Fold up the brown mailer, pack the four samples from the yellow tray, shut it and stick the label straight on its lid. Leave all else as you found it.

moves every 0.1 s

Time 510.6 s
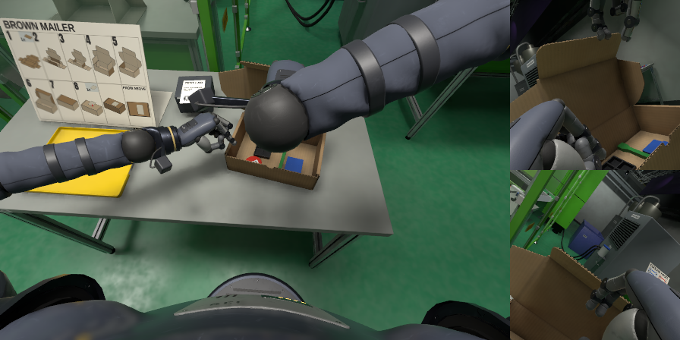C558 R514584342509591540520459589032t516523624i524570625m507570625r491540566l479539559e579522312 L486619348568572512448560439000t521456580i518453624m506456574r490460566l478461560e378577285

R509535484489501502500e510526506 L481492518496493489500
R512536487490500502500 L483495519496493489500
R513536489491500502500 L484496519495493488500
R511536491491500502500 L484496519495493488500
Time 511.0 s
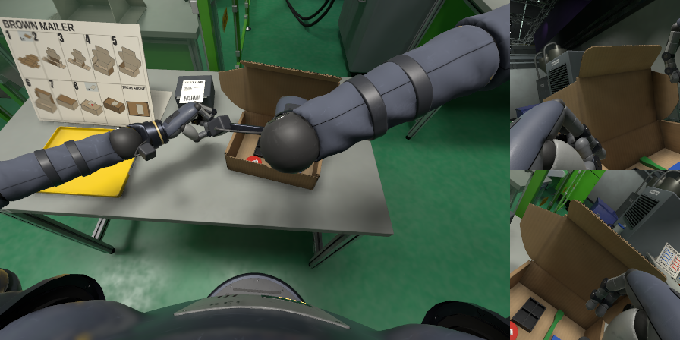C558 R519599335506596525522474594032t516523624i524570625m507570625r491540566l479539559e584532314 L478615357578560515465563430000t521456580i518453624m506456574r490460566l478461560e377581280

R508537493491500502500e511521501 L484498519496493489500
R507538496492500502500 L485498519496493489500
R505539499493500502500 L488498520495493488500
R503540500495500502500e501522503 L491498522495492488500
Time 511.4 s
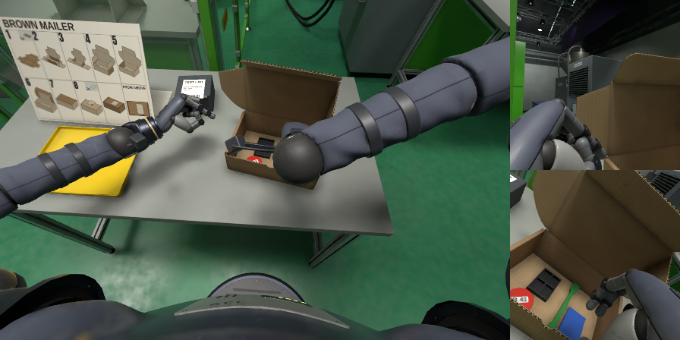C558 R522616332503599513523486596032t516523624i524570625m507570625r491540566l479539559e588542314 L472613365586547520484562423000t521456580i518453624m506456574r490460566l478461560e379586279

R502541500496500501500 L492499523495492489500e511517501
R501535499 L493500520496494491500
R500526499499500500500 L495500515497496493500
R500515499499500500500 L497499509499497495500
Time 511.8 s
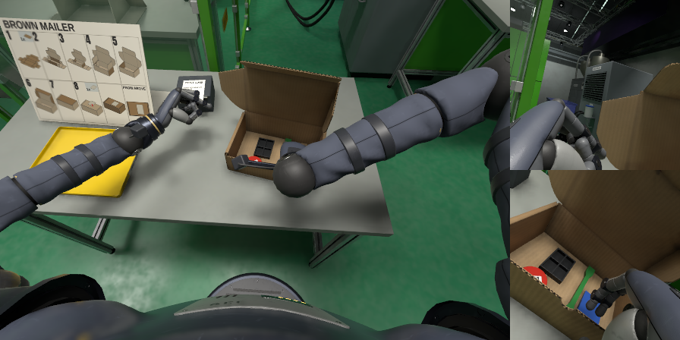C558 R522632332503600509523490597032t516523624i524570625m507570625r491540566l479539559e587552315 L469613374590536525499558419000t521456580i518453624m506456574r490460566l478461560e383592280

R500506499
hold
hold
hold
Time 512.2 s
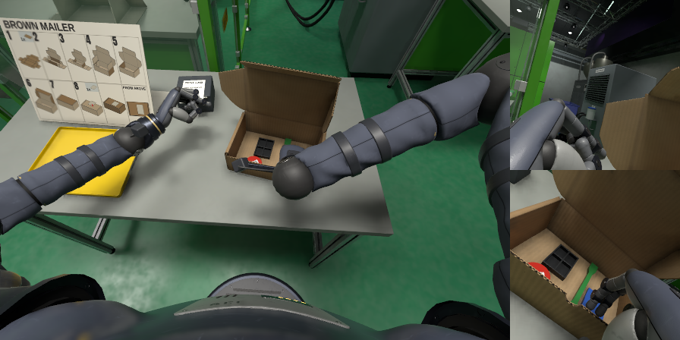C558 R522633332503600509523491597032t516523624i524570625m507570625r491540566l479539559e587553315 L469613375590534526502558419000t521456580i518453624m506456574r490460566l478461560e384593280

hold
R501500500
L501499499
R500500500
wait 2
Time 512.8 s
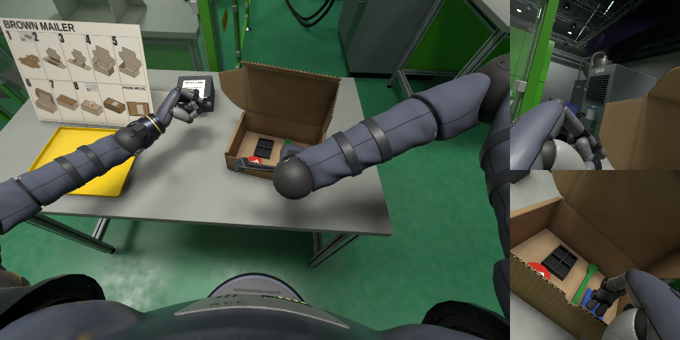C558 R522634332503600509523491597032t516523624i524570625m507570625r491540566l479539559e587553315 L469613375590534526502558419000t521456580i518453624m506456574r490460566l478461560e384593280

hold
Rt499504500i500496500m500496500
hold
Ri500496500m500496500
Rt500503500i500496500m500496500
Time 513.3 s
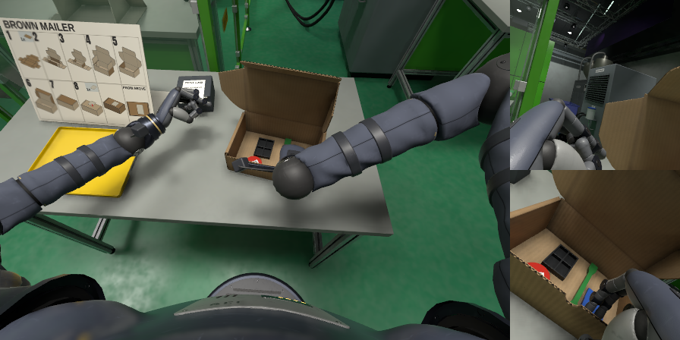C558 R522634332503600509523491597024t515527624i524566625m507566625r491540566l479539559e587553315 L469613375590534526502558419000t521456580i518453624m506456574r490460566l478461560e383593280

Rt500503500i500496500m500496500
Ri500496500m500496500
Rt500503500i500496500m500496500
Rt500503500i500496500m500496500
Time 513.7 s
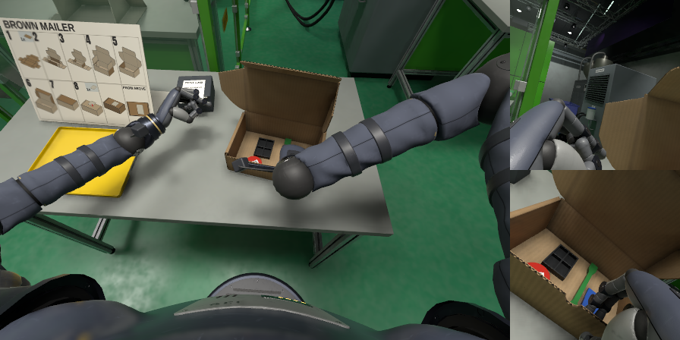C558 R522634332503600509523491597016t515530624i524561625m507561625r491540566l479539559e587553315 L469613375590534526502558419000t521456580i518453624m506456574r490460566l478461560e383593280

Rt500503500i500496500m500496500
Rt500503500i500496500m500496500
Rt500503500i500496500m500495500
Rt500503500i500495500m500495500
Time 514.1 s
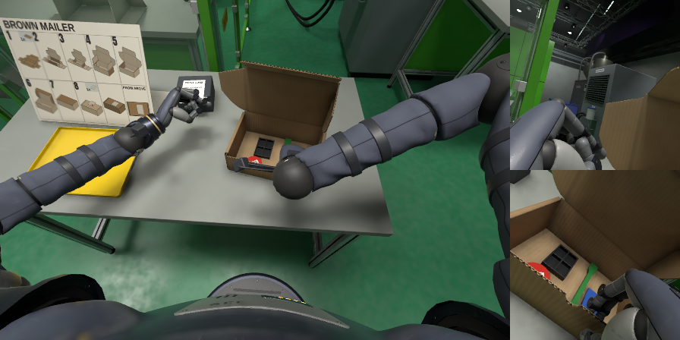C558 R522634332503600509523491597008t515534624i524557625m507556625r491540566l479539559e587553315 L469613375590534526502558419000t521456580i518453624m506456574r490460566l478461560e383593280

Rt500503500i500495500m500495500
Rt500503500i500495500m500495500
Rt500503500i499500500
Rt500504501m499500500
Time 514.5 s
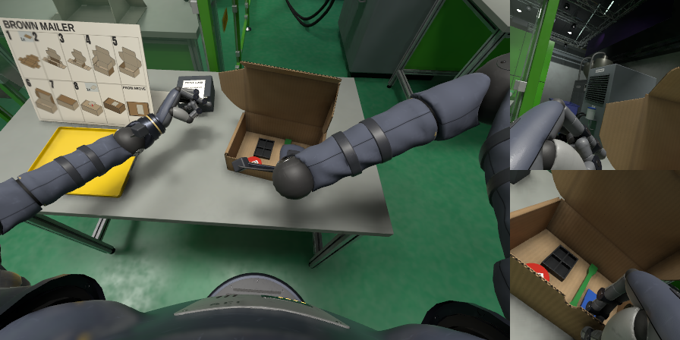C558 R522633332503600509523491597001t515536624i524553626m507552626r491540566l479539559e587553315 L469613375590534526502558419000t521456580i518453624m506456574r490460566l478461560e383593280

Rt501507498i498495498m499496498r500500499
Rt502523490i497487495m498488493r500500497l500500498
Rt505535480i495480491m498481488
Rt505538477i495480490m499480487r500500497l501500497
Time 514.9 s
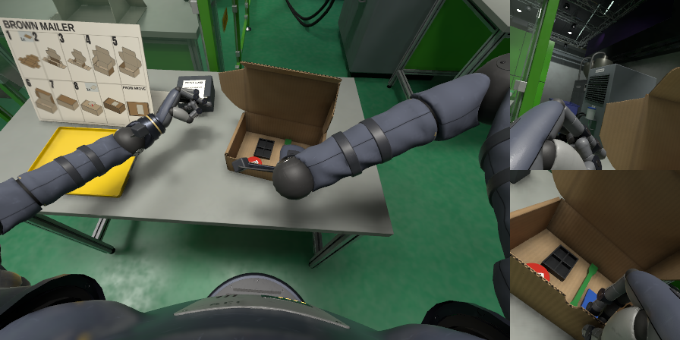C558 R522634332503600509523491597000t515539624i524551625m505550624r491540564l479539558e587553315 L469613375590534526502558419000t521456580i518453624m506456574r490460566l478461560e383593280

Ri495480490r499500497
Rm499481488l501501497
Rt505537478r500500497
Rr500500497l500500498
Rl500500498
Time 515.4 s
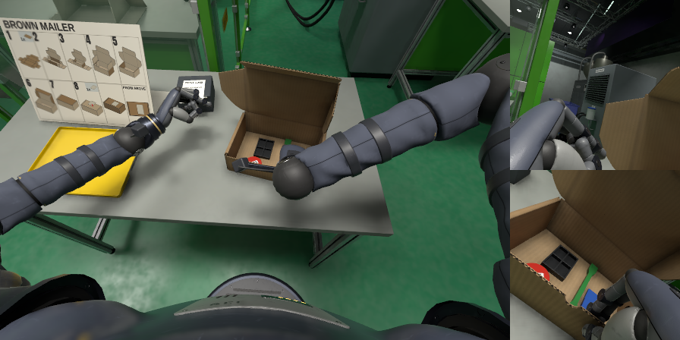C558 R522634332503600509523491597000t515539623i523551625m506550625r490540560l479540554e587553315 L469613375590534526502558419000t521456580i518453624m506456574r490460566l478461560e384593280

Rt505537478r500501497l500500498
hold
hold
R504501501500498500500r499501499l500501499
R509501503500496500500
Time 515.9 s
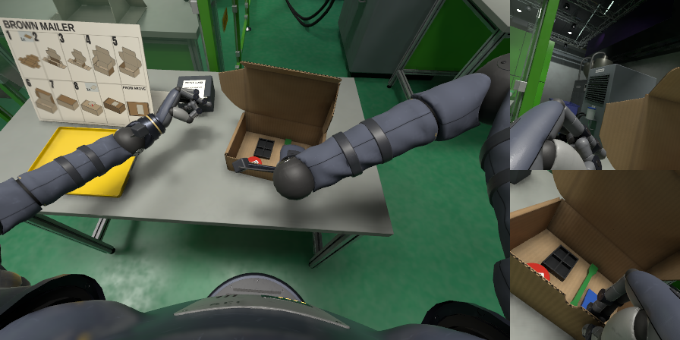C558 R523634332502600509521491597000t515539623i523551625m506550625r490541557l479540552e588553315 L469613375590534526502558419000t521456580i518453624m506456574r490460566l478461560e384593280

R514501504500494500500
R517501506500493500500t504537478r500501499l500501499e521490491
R518501507499492500500
R518501507499492500500
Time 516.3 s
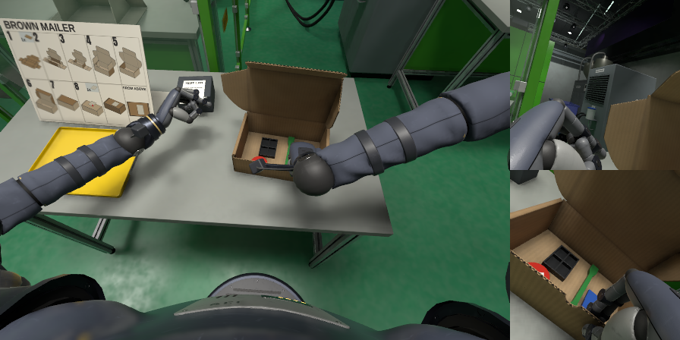C558 R529634335501600509511491599000t515539623i523551625m506550624r490542556l478542551e596550311 L469613375590534526502558419000t521456580i518453624m506456574r490460566l478461560e384593280

R519501507500492500500e528499484
R518501507500492501500e530505481
R515501506500494500500
R512501504500496500500i495479489m498482489r500501499
